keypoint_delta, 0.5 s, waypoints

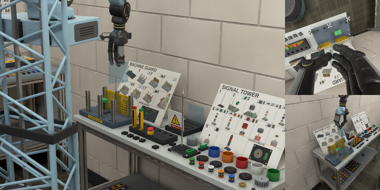R -126 481 2312, -5 99 15, -33 -16 93, 0, tips 0 -13 175, 30 9 178, 0 9 178, -30 8 178. Camera 802, 0 28 96, 100 0 0

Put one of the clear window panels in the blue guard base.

R378531600495501493483502486t500523487i500488495m500488495r500487494
